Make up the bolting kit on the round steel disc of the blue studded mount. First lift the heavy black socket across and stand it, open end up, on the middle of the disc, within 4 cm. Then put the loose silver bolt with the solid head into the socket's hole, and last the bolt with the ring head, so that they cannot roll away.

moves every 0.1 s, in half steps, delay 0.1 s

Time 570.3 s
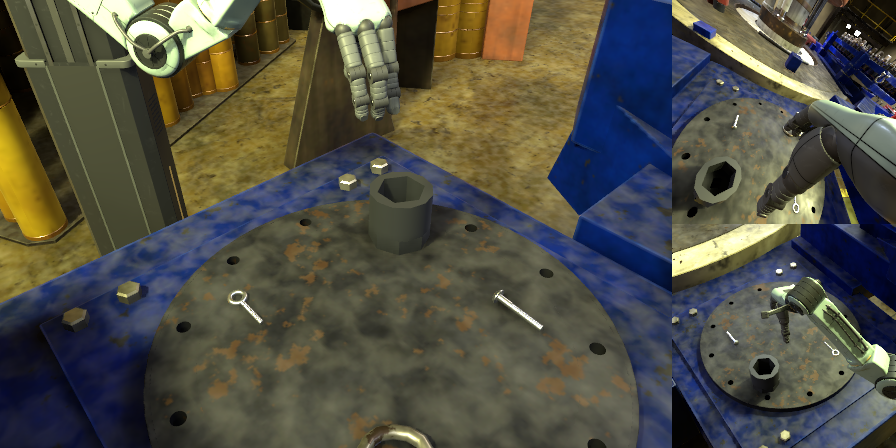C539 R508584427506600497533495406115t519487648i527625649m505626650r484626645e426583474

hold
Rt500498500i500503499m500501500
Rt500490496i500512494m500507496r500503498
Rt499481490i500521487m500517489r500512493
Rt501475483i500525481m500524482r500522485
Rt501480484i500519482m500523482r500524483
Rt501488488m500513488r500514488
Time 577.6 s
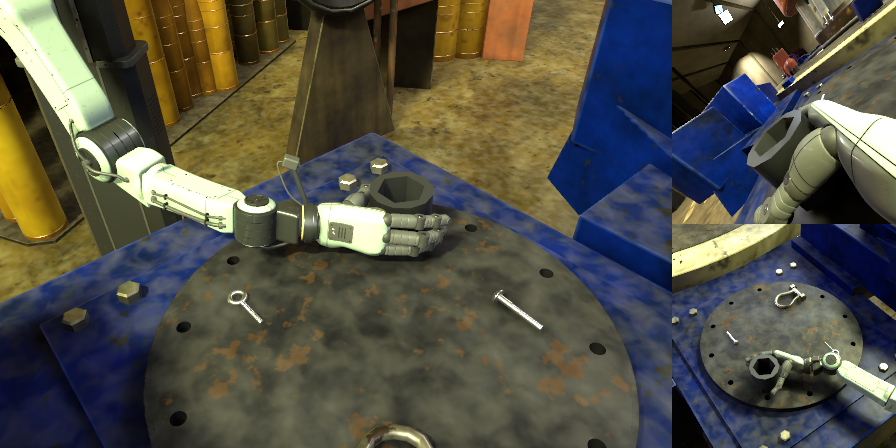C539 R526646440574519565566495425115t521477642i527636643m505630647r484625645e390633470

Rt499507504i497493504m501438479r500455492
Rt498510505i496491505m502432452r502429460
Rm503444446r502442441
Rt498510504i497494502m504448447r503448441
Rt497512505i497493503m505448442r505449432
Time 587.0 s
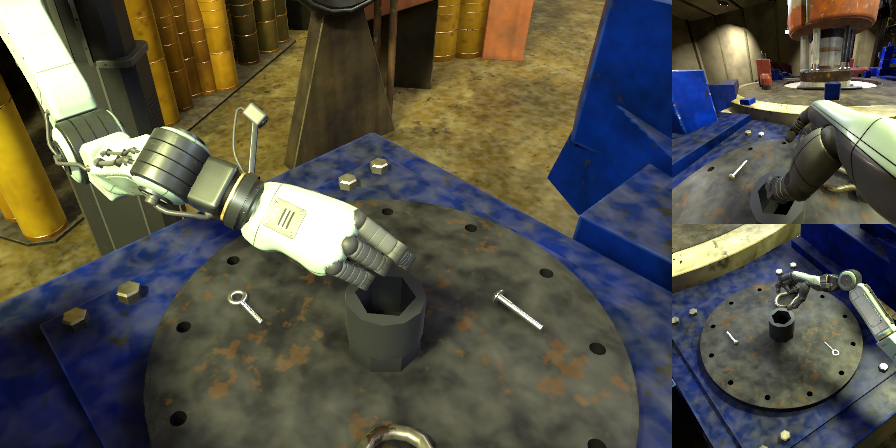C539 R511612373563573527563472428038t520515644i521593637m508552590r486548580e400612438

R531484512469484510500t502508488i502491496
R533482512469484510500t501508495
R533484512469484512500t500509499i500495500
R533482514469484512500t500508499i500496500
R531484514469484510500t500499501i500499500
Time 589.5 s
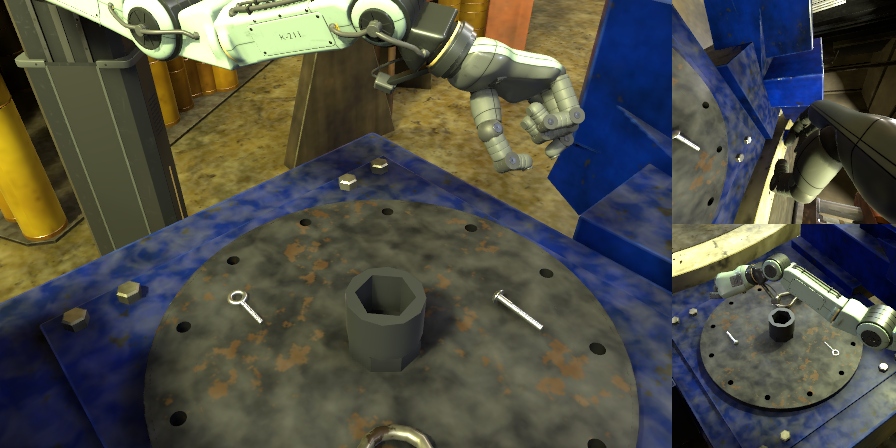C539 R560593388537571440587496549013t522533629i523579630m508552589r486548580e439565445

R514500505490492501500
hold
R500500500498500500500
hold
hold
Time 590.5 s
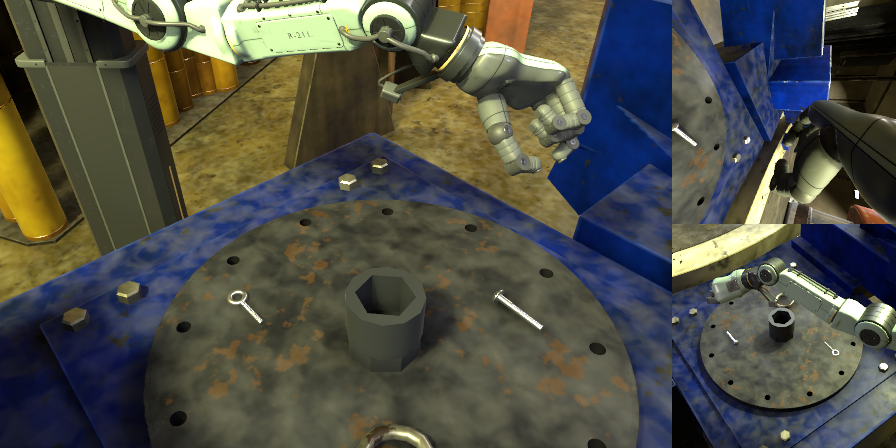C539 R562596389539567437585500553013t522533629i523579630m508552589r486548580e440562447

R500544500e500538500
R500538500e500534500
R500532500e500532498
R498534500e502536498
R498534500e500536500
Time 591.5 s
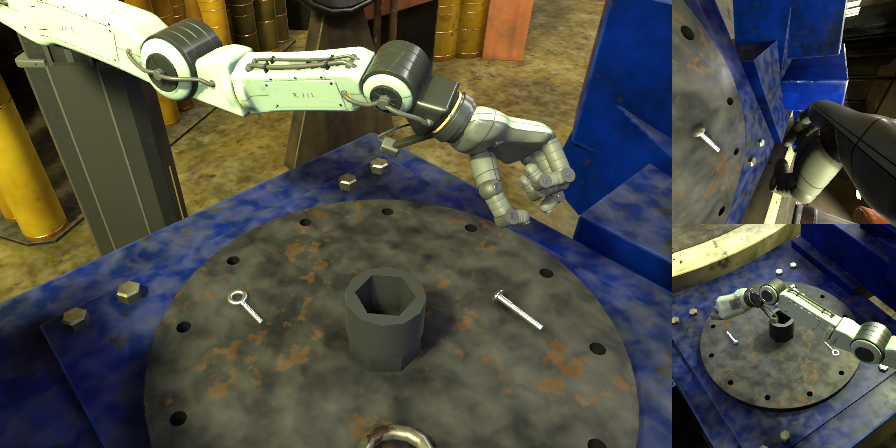C539 R562616389539567436585500553013t522533629i523579630m508552589r486548580e440581447

R498538500e500540498
R498538500e500538498
R500530500e500532498
R500530500e500532498
R500536500e500534500
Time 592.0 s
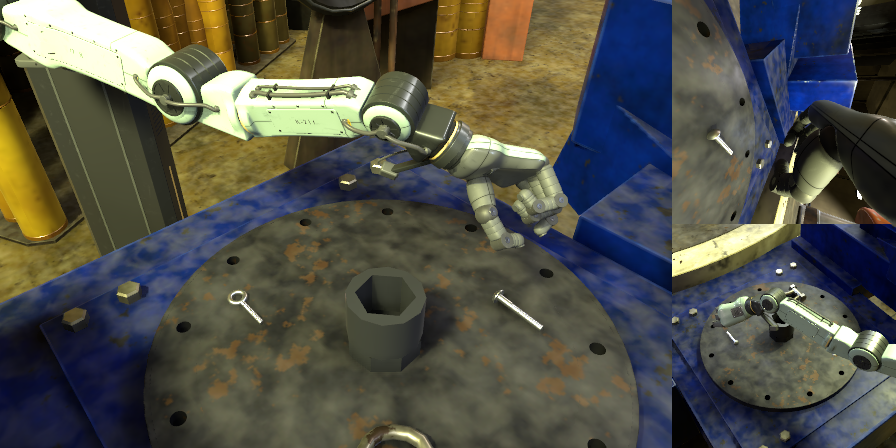C539 R562625389539567436585500553013t522533629i523579630m508552589r486548580e440591447

R500538500e500536500
R500536500e500538500
R498536500e500540498
R498536500e500536500
R500532500e500530500
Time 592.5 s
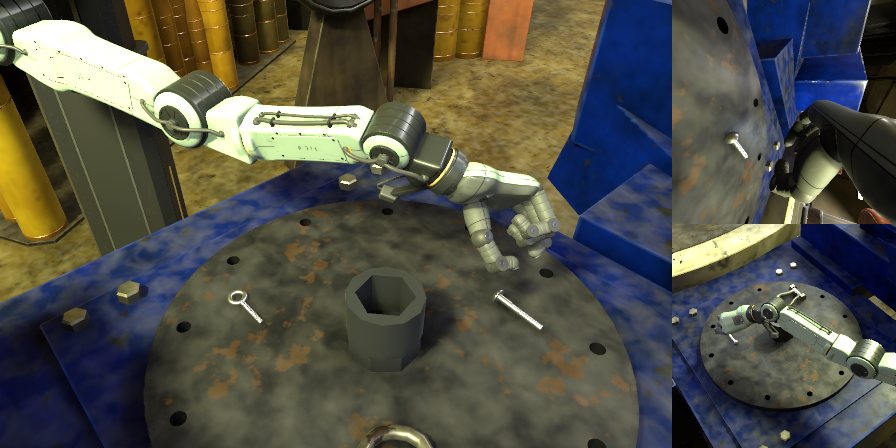C539 R562636389539567437585500553013t522533629i523579630m508552589r486548580e440601447

R500530502e500532500
R500530502e500532500
R500530500e500530498
R498528500e502532498
R498526500e500530498
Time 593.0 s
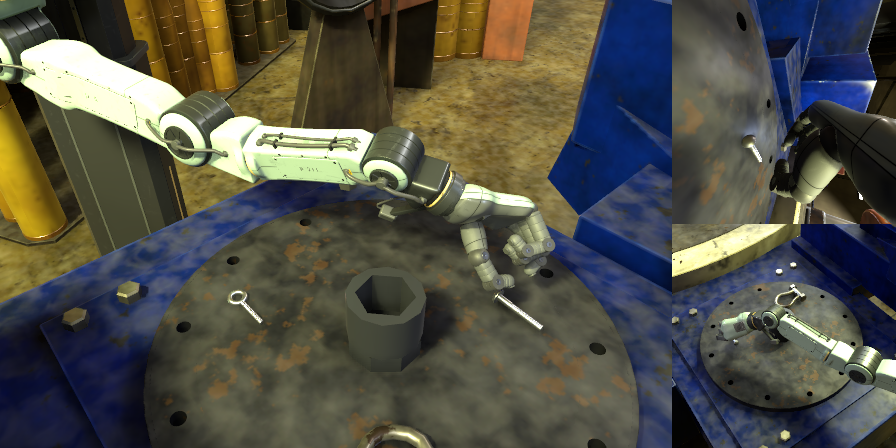C539 R562645389539567437585500553013t522533629i523579630m508552589r486548580e440610447

R500518500e500524498
R500506500e502514496
hold
hold
hold
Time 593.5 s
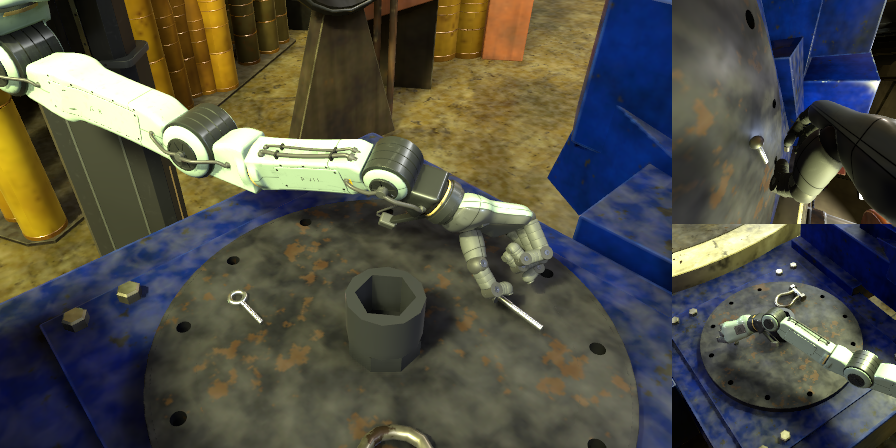C539 R562647389539567436585500553013t522533629i523579630m508552589r486548580e441615447

hold
R498516500
R498530500502498500500
R498540500
R498540500500498500500t500502499i500498500
R498538500500498500500t500505499i500495500
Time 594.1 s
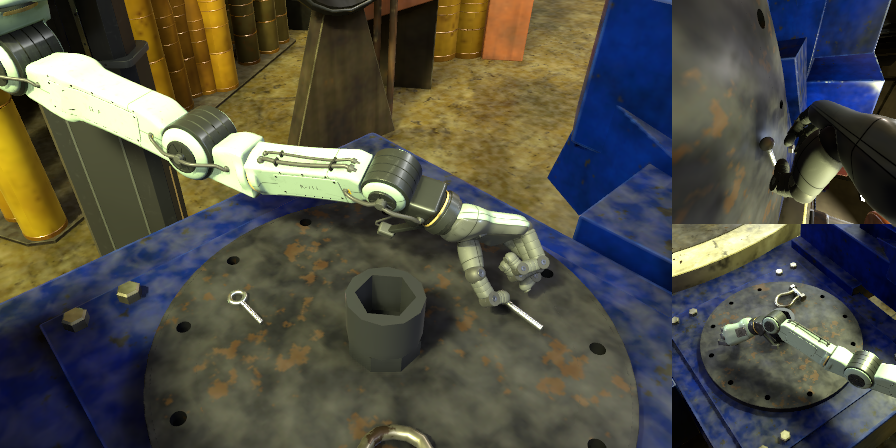C539 R562653389540567437585500553013t522533629i523579630m508552589r486548580e440617446

R500524500t500505500
Ri500495500
R500504500i500495500
R498502500t500501500i500495500
R498502500t500502500i501495500
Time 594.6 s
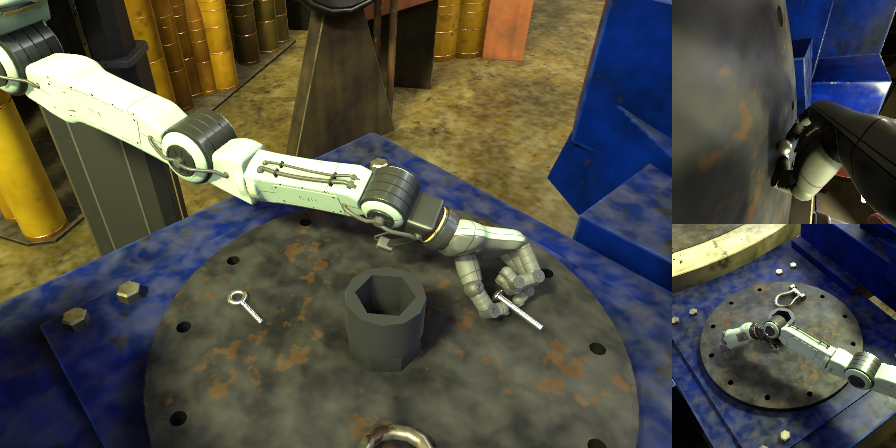C539 R562659389540567438584500554005t522538629i524573631m508552589r486548580e440618446

Rt500503500i501495500
Rt500504500i501495500
Rt500504500i500495500
Rt500501499i500499499
Rt501504497i501496497m500500498r500500498
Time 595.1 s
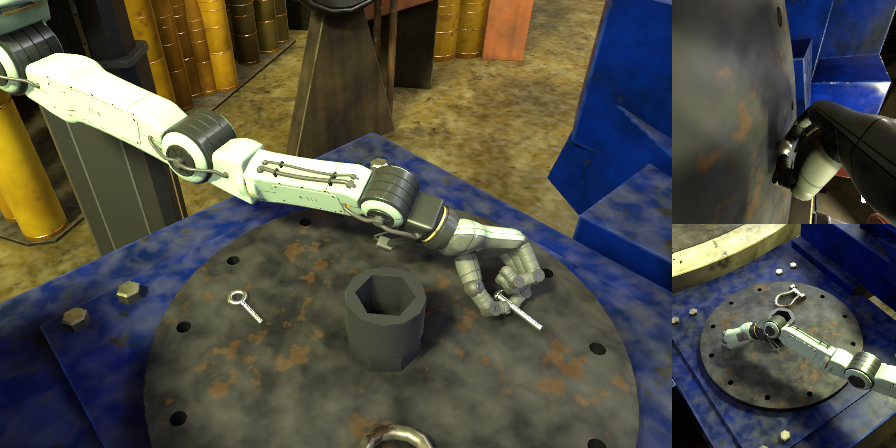C539 R562658389540567438584500554000t522541630i525567631m508552589r486548580e440618446

R500494500t501507495i501493495m500500496r500500496
R500482500t501508496i501492496
R500464500t500506498m500500496r500500496
R498454500t500503499i501495498m500500496r500500497
R500456500i501496498m500500496r500500497
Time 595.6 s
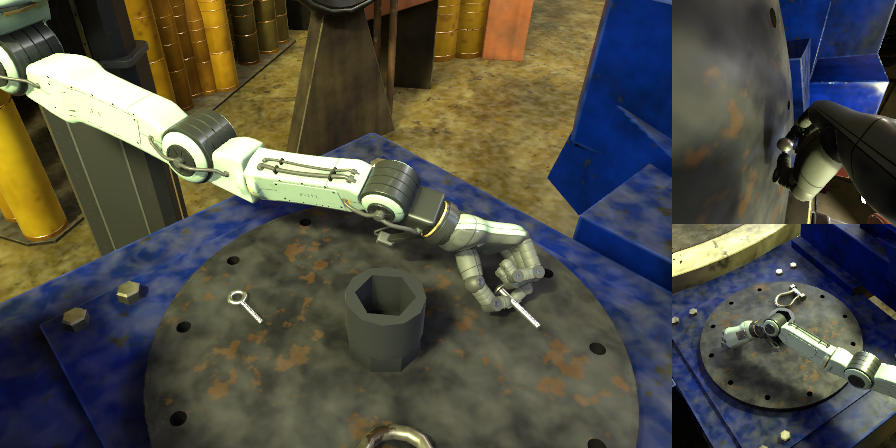C539 R562655389540567438584500554000t522543628i525567630m508552585r486548575e440618446

R500468500m500500496r500501497
R500482500m500500496r500501497
Rm500500496r500501497
hold
Rm500501498r500501498
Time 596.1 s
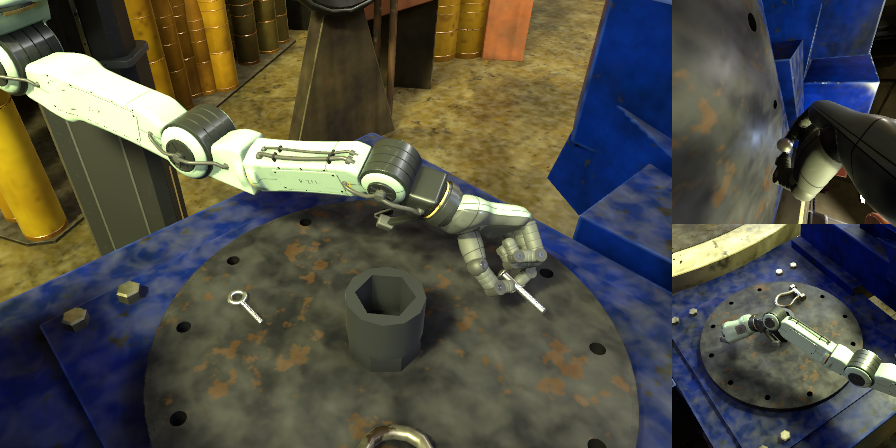C539 R562648389540567438584500554000t522542628i525567630m508553578r486550570e440615446

R498498500
R494488500506502500500
R488476497512506501500
R480458495518510501500r500501500
R474446494526514502500t501503499
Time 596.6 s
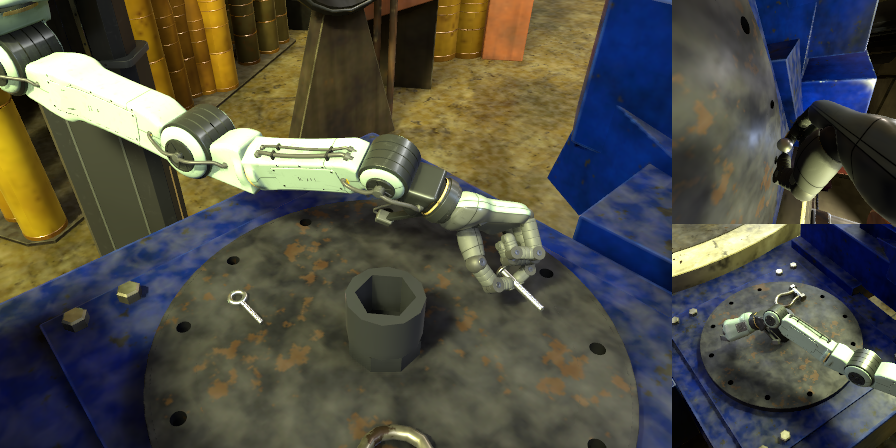C539 R561645389539570440585498552000t522542628i525567630m508554577r486550568e440615445

R470440492530516502500
R466442492532516502500t501504499i501495497r500500499
R464448492534514502500t500503499
R464456492534514502500t500504498
R463468489532516502500t500505498i501494497
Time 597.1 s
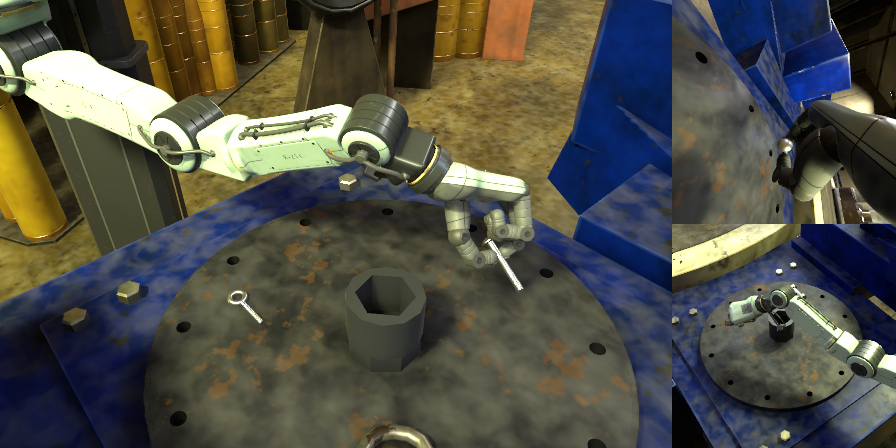C539 R552631388530585457592486538000t523542628i525567630m508554577r486551568e438608440

R463474489532516502500t501506498i501493497m500501499
R461480489532516502500t501507498i501492496
R460482491532516502500t501508497i501492495
R459486489532516504500t501507497r500501500
R459484489534516502500t501508497
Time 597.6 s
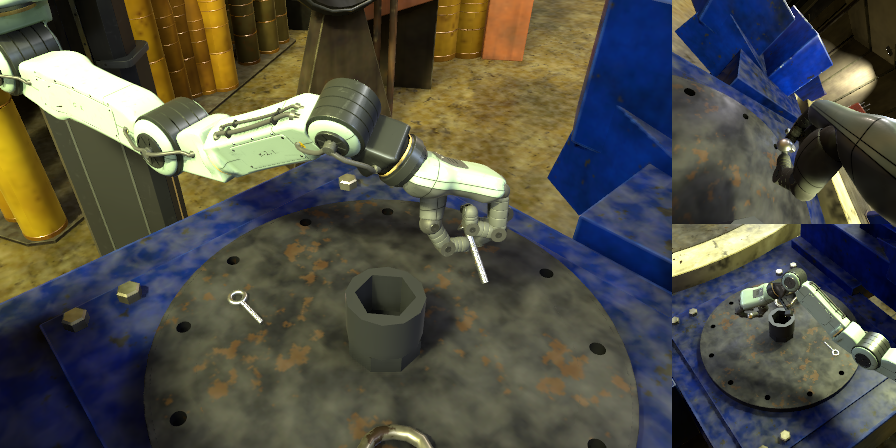C539 R541625386524595481596479517000t522542628i525566631m508555576r486551568e434607434

R459484489534516502500t501506498i502493496
R459486489532514502500t501507497i502492495
R459484489532514502500t501506498i502493496
R459486489532516502500t501507497i501492495
R459486489532516502500
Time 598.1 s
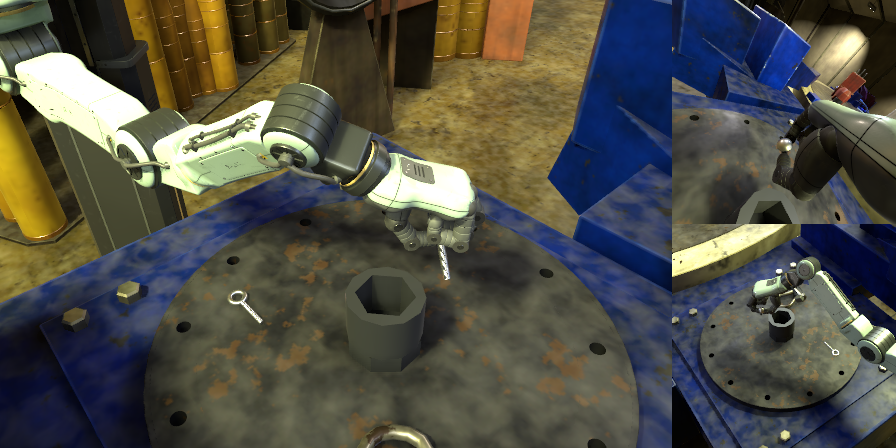C539 R530621384521597508598479496000t522542628i526566631m508555576r486552567e429607427

R459486489534514502500
R459486489534514502500t501506498i501493496
R457490489532516504500t500503499i500496497
R455510491528514504500
R455528491524512502500i501495497
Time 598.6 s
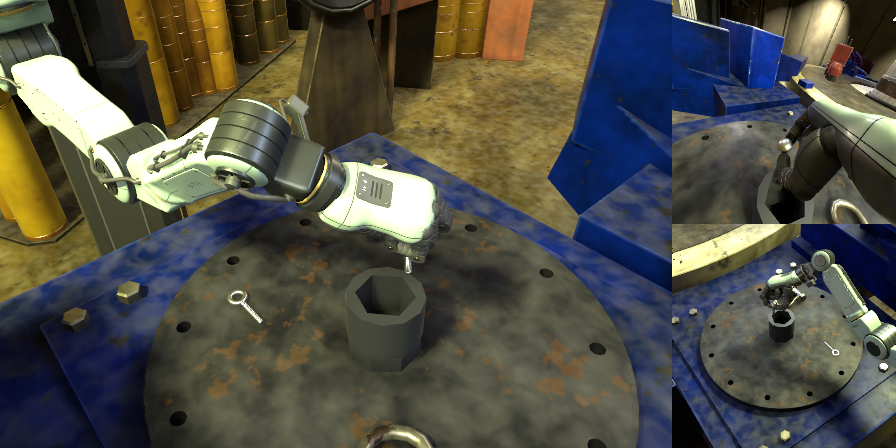C539 R518617383523591535596485475000t522542628i525566630m508555576r486552567e422610421

R468544494518506501500t501505498i501494497
R482550495510502501500
R494550498
R500546498t500503499i501496497
R500542498m500499501
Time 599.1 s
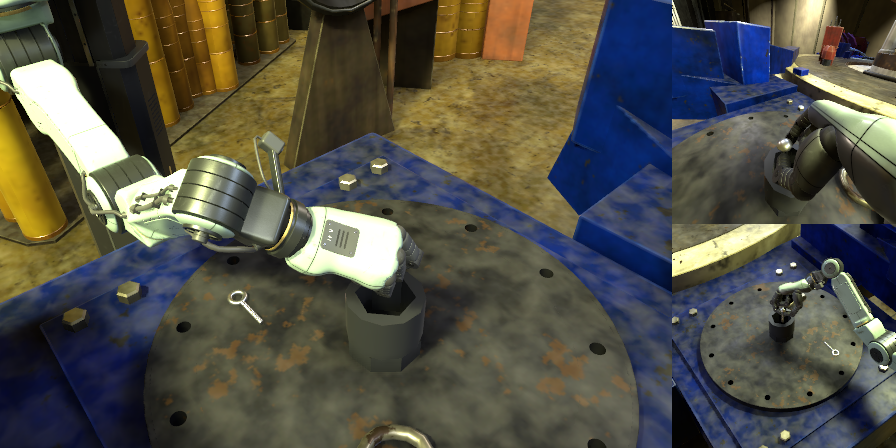C539 R511628381525586545594490468000t522542628i525566630m508555576r486552567e417623419

R500534498r500499500
R500520498i501496498r500499501
hold
hold
hold
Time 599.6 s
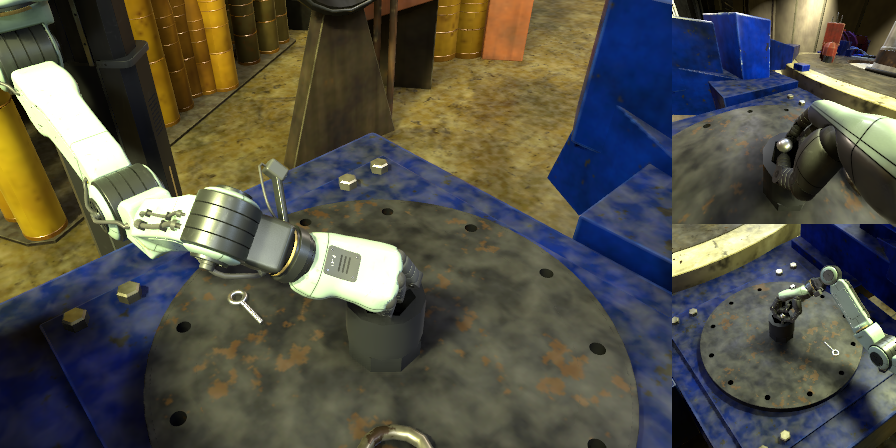C539 R511635381524586545594490468000t522542628i525567630m508554576r486551568e416626420

hold
R500500500t500501500i500498499
Rt501500500i500499500
R500502502t500499500i500501500
hold
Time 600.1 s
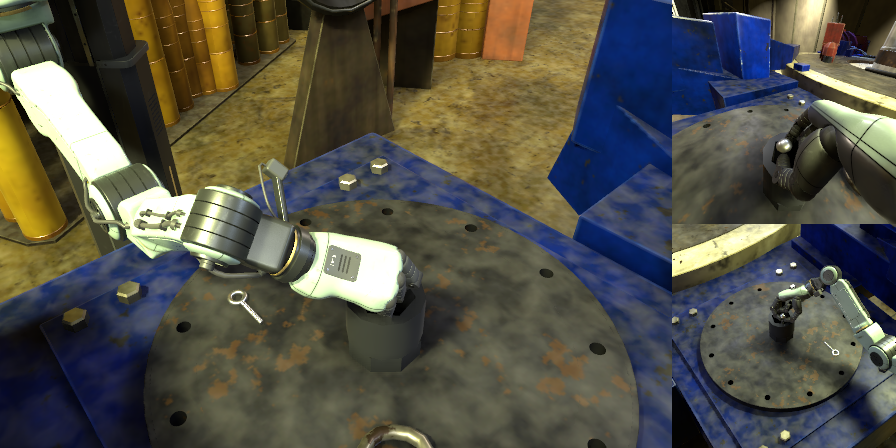C539 R511635381524586545594490468000t522541629i525567631m508554576r486551568e416626420

Rt500499500i500501500
Rt500498500i500501500
Rt500494500i500506499m500500501
R498500500t500490502i499510499m500499506r500498505
Rt500489502m500498509r500499506
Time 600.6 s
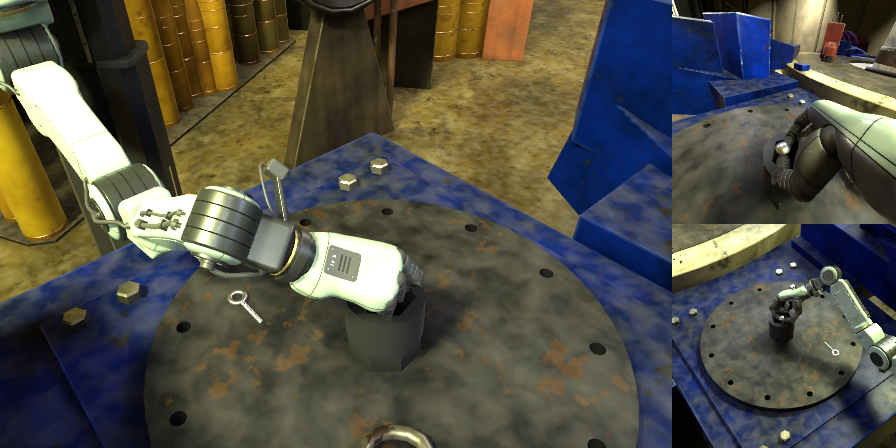C539 R511636381524586545594490468005t523538628i525572630m508553577r486551569e416626420

Rt499492501m500499509r500499507
Rt499493501i499501501m500500506r500499506
Rt499493501m500501504r500499505
Ri500499500
Rt499494502
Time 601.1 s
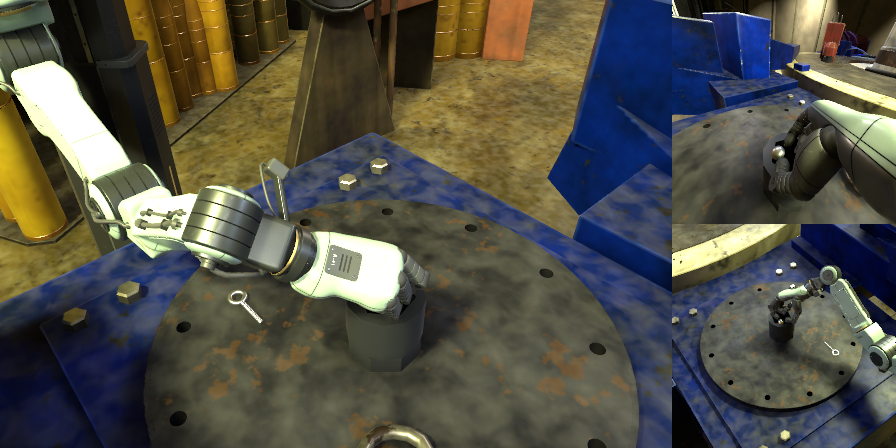C539 R511635381524586545594490468013t522533627i523578631m508552589r486549579e416626420

hold
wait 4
R498504500e496502504
Re496498504
Re496496506
Re494496506
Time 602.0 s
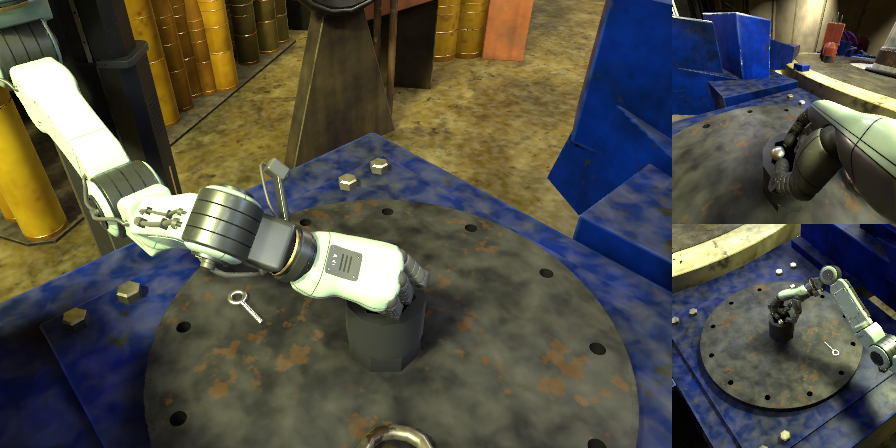C539 R511635381524586545594490468013t522533627i524578630m508553589r486549579e416625420

Re494494506
Rt499495501e494492506
Re493492508
Re493492508
Rt499494501e493490508
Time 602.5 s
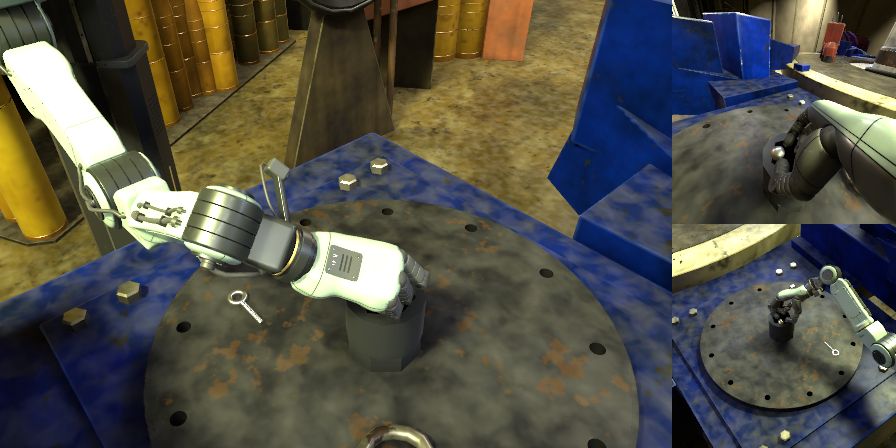C539 R511635381524586545594490468013t522533627i524578630m508553589r486549579e415621421

Re493488508
R496504502t499493501e493488508
Rt499493501e493486508
Rt499492502e493484508
Rt499491502e493484508
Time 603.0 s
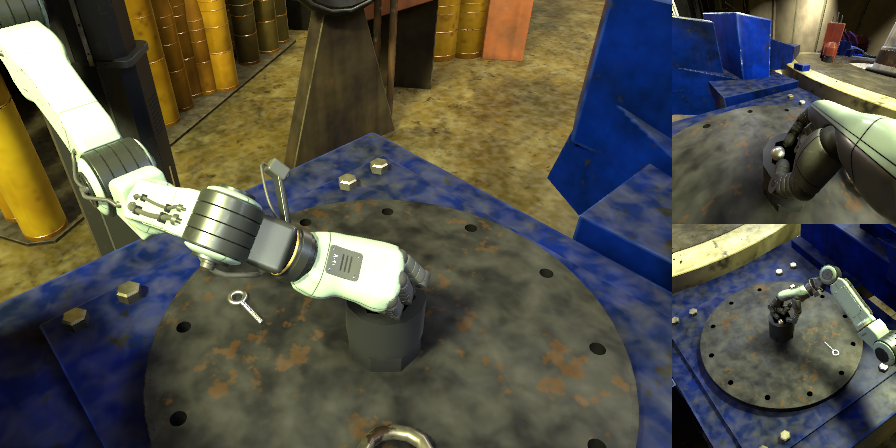C539 R512635381524586545594490468014t522531626i524578630m508553589r486549579e414616423

Rt499491503e493484508
Rt499490503e493482508
Rt499493502e491482507
R494504502t499490503e491482507
Rt500493501e494482506
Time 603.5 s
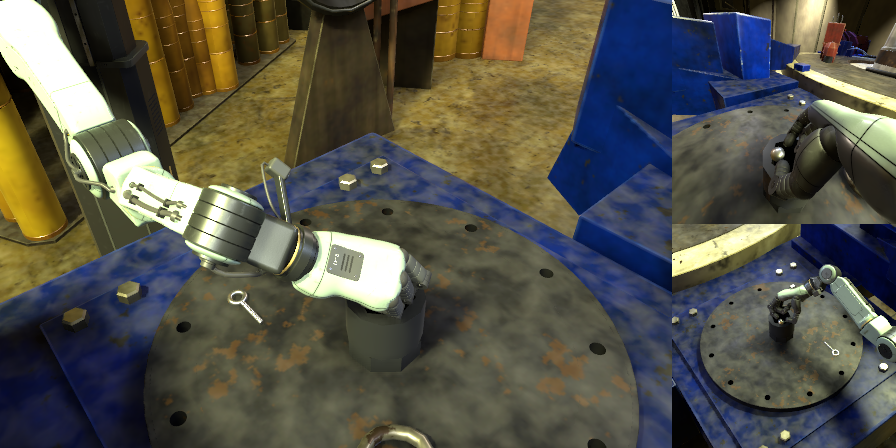C539 R512635381524586545594490468015t522531627i524578630m508553589r486549579e413609424

Rt500490503e494482506
Rt500493501e494486506
Rt500490503e494492504
Rt500493501
R494502502t500490503e496502504
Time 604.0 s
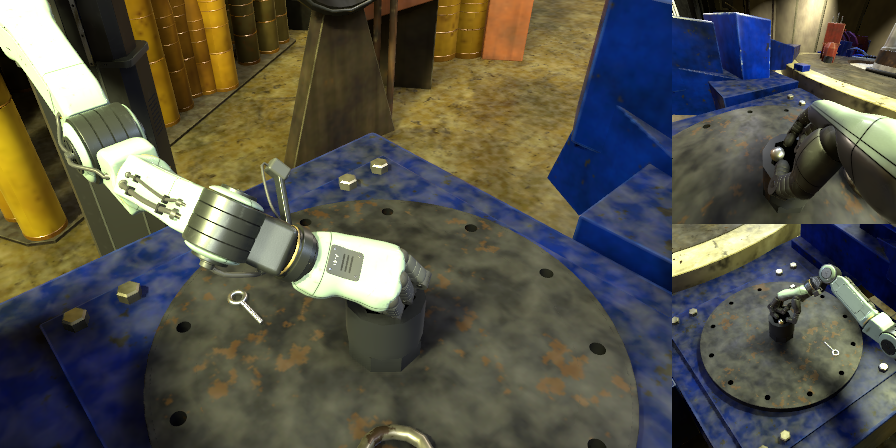C539 R512635381524586545594490468015t522531627i524578630m508553589r486549579e412603425

Rt501492502e496502504
Rt500489503
Rt501493501
Rt500490503
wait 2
R488494503498500500500t501493501
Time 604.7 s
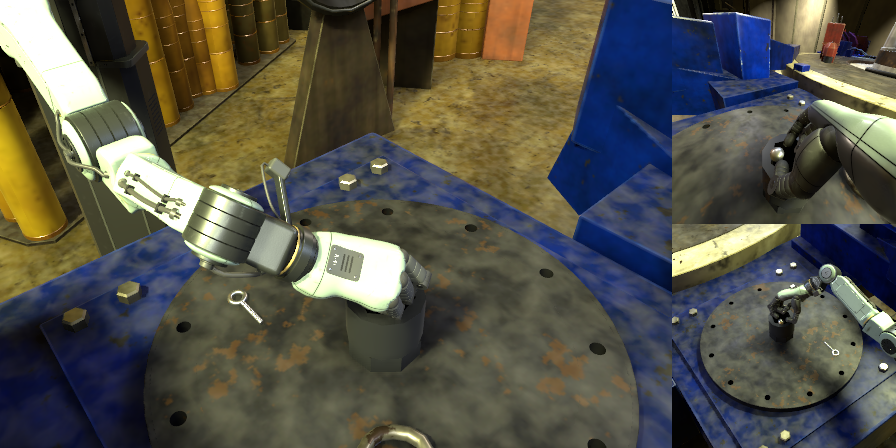C539 R512635381524586545594490468016t522530627i524578630m508553589r486549579e412602425

R478482506496498500500t500489501i499503500
R463466512490494499500t500488500i499510500
R449456513484486501500t499499501i499509500
R441470516478482504500t500505500
R437490518476480504500
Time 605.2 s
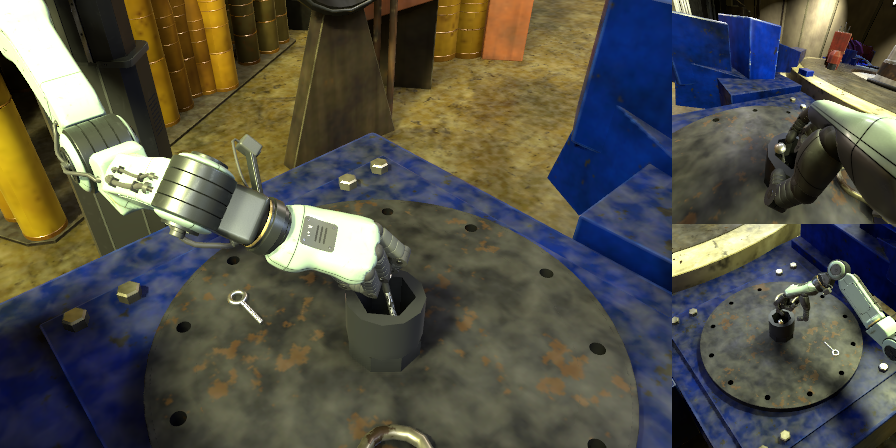C539 R502628383521590537596488476031t522520629i523587630m508553589r486549579e408608426

R437502520476478504500t500504500
R437508520474476506500
R437510518474476506500
R437512518474478506500
R435512520474478506500
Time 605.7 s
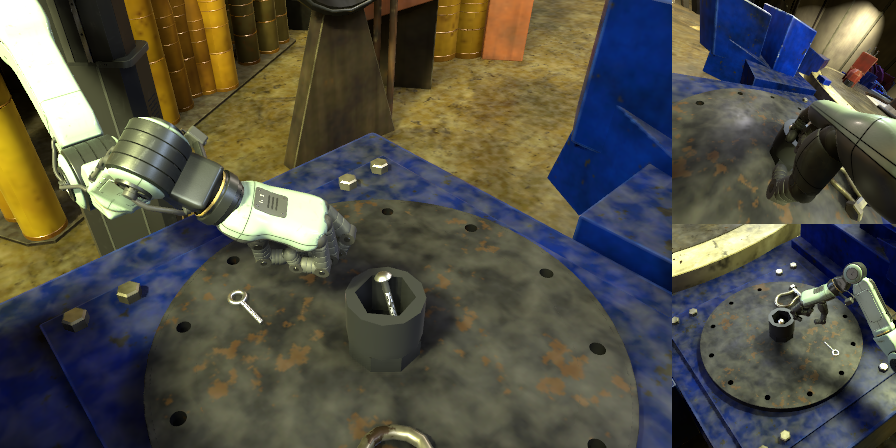C539 R484630387512598516599488499026t522525629i522587630m508553589r486549579e402620431

R435512520476476506500
R435522520476476506500
R435538520474478506500
R439554516478482506500
R447566514481484507500
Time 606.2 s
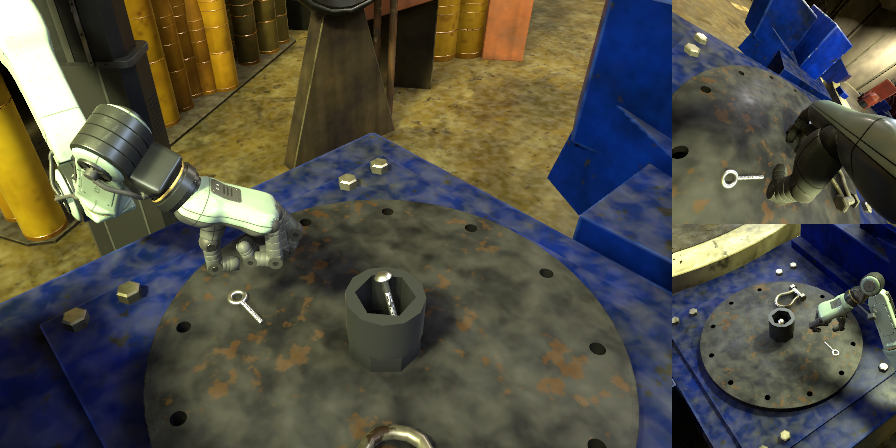C539 R466637392507599492598495521026t522525629i522587630m508553589r486549579e393631438

R463564510488488505500
R478550506494494504500
R488528503
R496510502498498502500
hold
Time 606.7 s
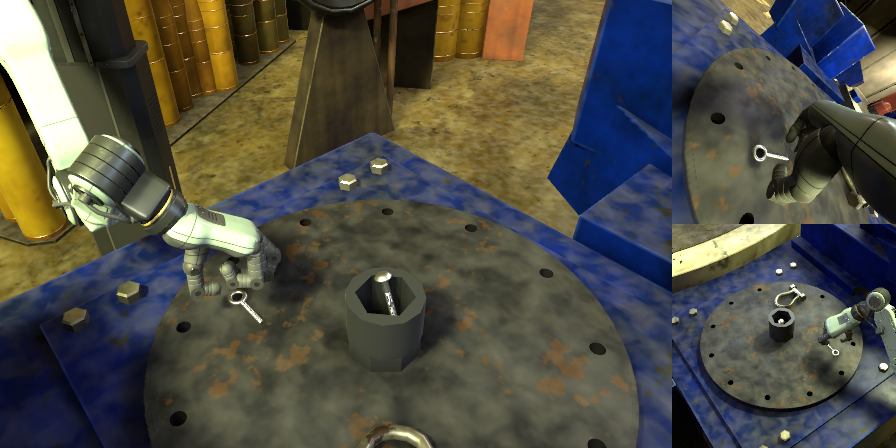C539 R458649393505599484596500528026t522525629i522587630m508553589r486549579e386640447

R500500500500500500500
hold
R498508506
R495520516500502500500
R495532522500504500500
R495540522
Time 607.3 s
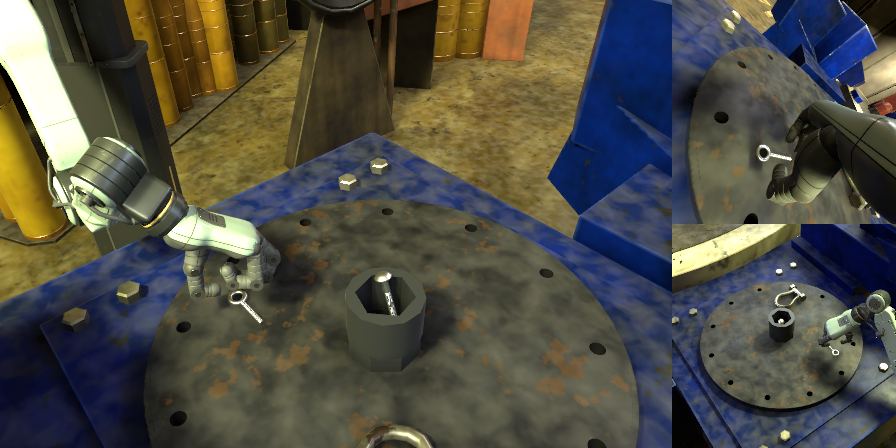C539 R457652395505599483596500528026t522525629i522587630m508553589r486549579e385642449

R495540516t500504500i500496500
R498532506t500505500i500495500
R500520500i500495500
Rt500503500i501495500
Ri500496501
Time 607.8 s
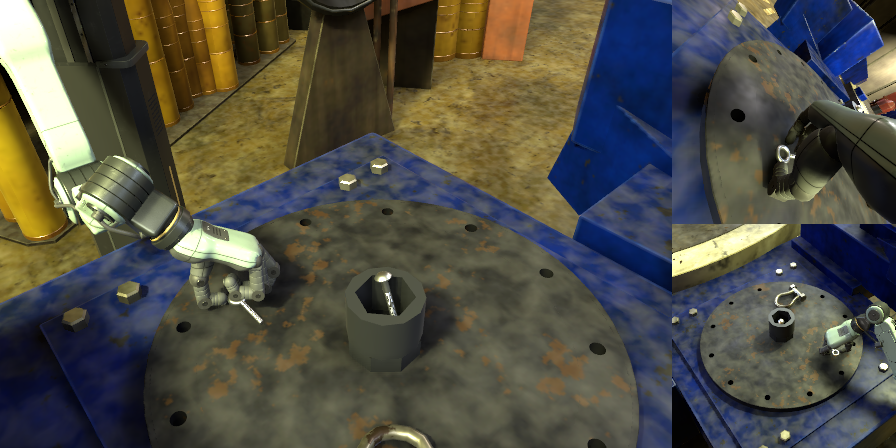C539 R457660398505598483596500527019t522529629i523583630m508553589r486549579e381645454

Rt500502500i500496501
Rt500503500i500496501
Rt500503500i501496501
Rt500499499i500500501
Rt500501498i500499499
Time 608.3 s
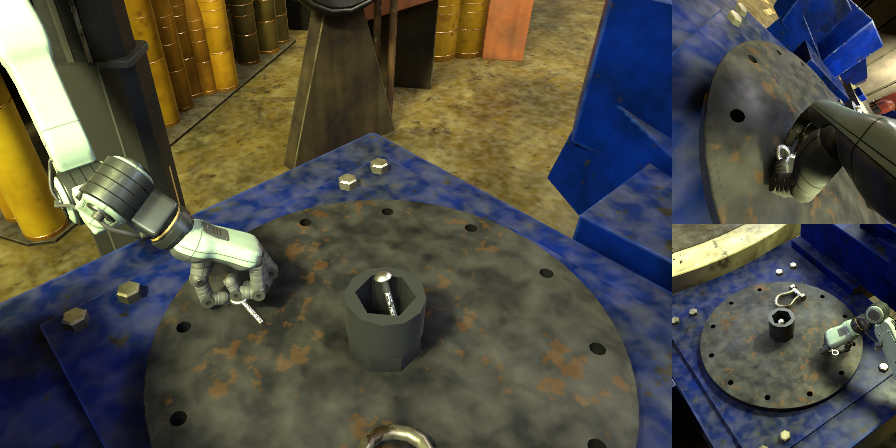C539 R457660398505598483596500527013t522532629i524577630m508553589r486549579e381645454

Rt500503498i500498499m500500497r500500497
Rm500500496
Ri500497500r500500496
R498498500m500500496r500500497
R498490500m500500496r500500497
